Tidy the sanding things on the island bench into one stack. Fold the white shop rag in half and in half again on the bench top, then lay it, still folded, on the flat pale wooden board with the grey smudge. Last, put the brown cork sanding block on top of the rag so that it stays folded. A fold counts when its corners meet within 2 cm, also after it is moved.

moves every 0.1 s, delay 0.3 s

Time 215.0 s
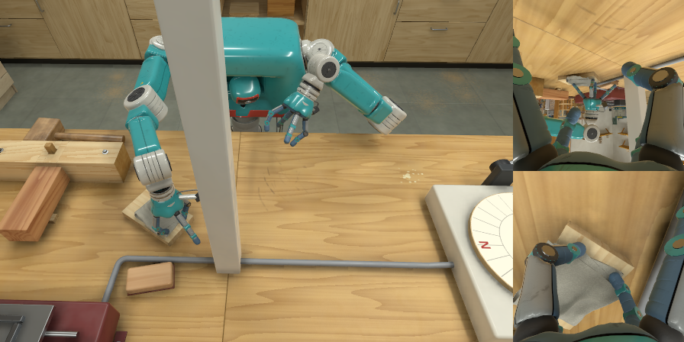C549 R448687369505600493433498426044t500471623i596500609m500528623r403500608e423645441 L518658425448573455585548479071t500543623i596500608m500458623r408500612e602664453

hold
hold
hold
R500496501
R500493501
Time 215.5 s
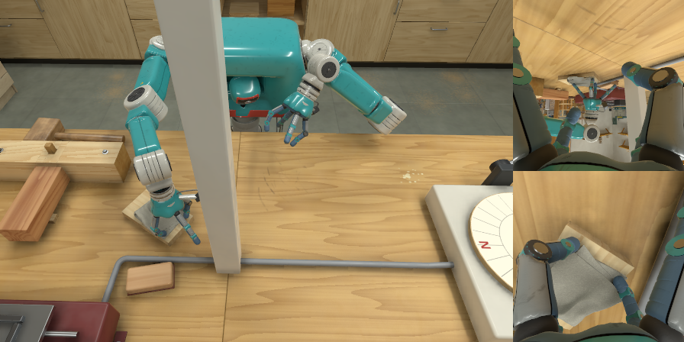C549 R448687369505600493433498426060t500463623i596500608m500537623r404500608e423645441 L518658425448573455585548479071t500543623i596500608m500458623r408500612e602664453

R500489501
R500488500t500504500m500496500
R500490499t500511500m500488500
R500493499500499500500t500505499i499500501m500492498r501500501
R499497499t500501500i500500501m500498500r501500500
